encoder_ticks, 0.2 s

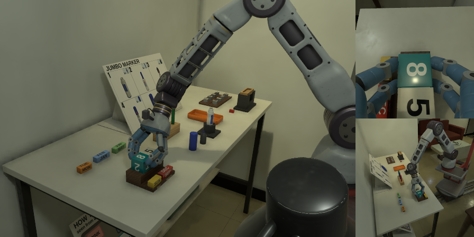R joints 14 37 108 60 44 -35, 896 4 65, 28 54 -79, 89 -45 0, 39, tips 18 -28 146, 18 28 146, -18 28 146, -18 -27 146. Torso joints 330. Base. Camera 780 825 536, 2 -93 -37, -100 -4 5
2211,2464,3276,2728,2544,1647,39,18,-28,146,18,28,146,-18,28,146,-18,-27,146,330,0,0,2048

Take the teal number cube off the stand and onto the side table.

2209,2454,3274,2717,2550,1663,25,18,-15,143,18,8,140,-18,8,140,-18,-7,140,330,0,0,2048
